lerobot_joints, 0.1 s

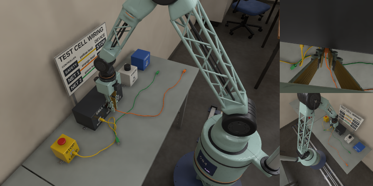R joints 52 31 117 0 32 7, 433 -521 70, 0 0 -100, -86 -51 0, 15. Torso joints 5. Base. Camera 704 252 977, -37 -61 -70, -85 53 -2
{"j1.pos": 52.3, "j2.pos": 31.3, "j3.pos": 117.2, "j4.pos": 0.0, "j5.pos": 31.9, "j6.pos": 7.1, "grip.pos": 8, "t1.pos": 5.3, "forward.pos": 0.0, "left.pos": 0.0, "turn_left.pos": 0.0}

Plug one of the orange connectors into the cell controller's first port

{"j1.pos": 52.4, "j2.pos": 31.5, "j3.pos": 116.5, "j4.pos": 0.0, "j5.pos": 31.8, "j6.pos": 7.0, "grip.pos": 0, "t1.pos": 5.4, "forward.pos": 0.1, "left.pos": 0.0, "turn_left.pos": 0.0}
